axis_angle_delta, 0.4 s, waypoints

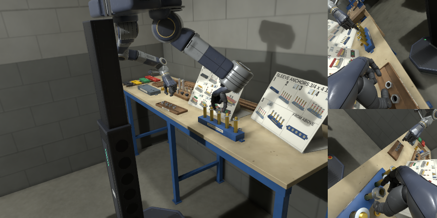R 440 -73 126, 0 -2 -100, -23 97 -2, 26, tips 15 18 124, 15 75 126, 6 43 74, -10 40 66, -21 39 59. L 384 370 102, 0 0 -100, 0 100 0, 19, tips 17 -23 107, 17 -71 108, 6 -43 74, -10 -40 66, -21 -39 59. Base. Camera -357 -979 595, 43 83 -35, 87 -48 -8

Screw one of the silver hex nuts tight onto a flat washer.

right position: 0.0 0.2 0.1; rotation: 0.01 0.01 1.00 48.9; gripper: 2.2; thumb: 0.0 0.4 0.0; index: 0.0 -0.4 0.0; middle: 0.0 0.0 0.0; ring: 0.0 0.0 0.0; little: 0.0 0.0 0.0
left position: 0.0 0.0 0.0; gripper: 1.9; thumb: 0.0 -0.1 0.0; index: -0.1 0.0 0.0; middle: 0.0 0.0 -0.1; ring: 0.0 0.0 -0.1; little: 0.0 0.0 0.0
base: 0.0 0.0 0.0
